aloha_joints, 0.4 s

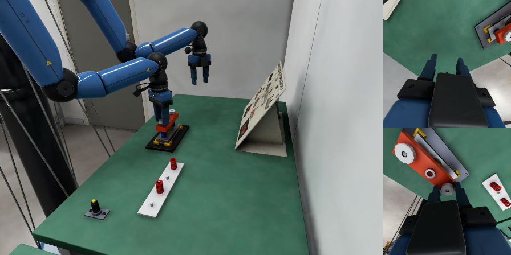R joints -45 8 90 0 -98 2, 370 72 111, 0 0 -100, 68 -73 0, 39. L joints 15 16 94 0 -110 -75, 511 331 191, 0 0 -100, -86 -51 0, 50. Torso joints 815. Base. Camera 556 -762 512, -7 88 -46, 100 7 -3
[0.261, 0.276, 1.646, 0.001, -1.918, -1.302, 0.53, -0.782, 0.145, 1.567, -0.001, -1.714, 0.030, 0.41, 0.815, 0.000, 0.000, 0.000]

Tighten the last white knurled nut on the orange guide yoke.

[0.261, 0.276, 1.646, 0.001, -1.918, -1.302, 0.53, -0.782, 0.146, 1.566, 0.000, -1.715, -0.799, 0.41, 0.815, 0.000, 0.000, 0.000]
